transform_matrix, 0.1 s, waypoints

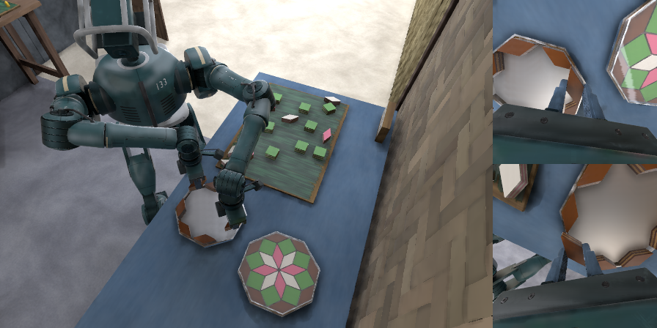R 395 71 74, 0 0 -100, 100 -6 0, 28. L 576 133 74, 0 0 -100, 100 -7 0, 28. Base. Camera 964 16 902, -55 23 -80, 38 92 0
right matrix: 0.063 0.998 -0.001 0.395 0.998 -0.063 0.004 0.071 0.004 -0.001 -1.000 0.074; gripper: 0.028
left matrix: 0.068 0.998 -0.004 0.576 0.998 -0.068 0.005 0.133 0.004 -0.004 -1.000 0.074; gripper: 0.028
base: 0.000 0.000 0.000

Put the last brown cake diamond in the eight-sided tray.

right matrix: 0.052 0.999 0.001 0.394 0.999 -0.052 0.002 0.073 0.002 0.001 -1.000 0.074; gripper: 0.022
left matrix: 0.074 0.997 -0.001 0.575 0.997 -0.074 -0.004 0.133 -0.004 -0.001 -1.000 0.074; gripper: 0.022
base: 0.002 -0.007 -0.035
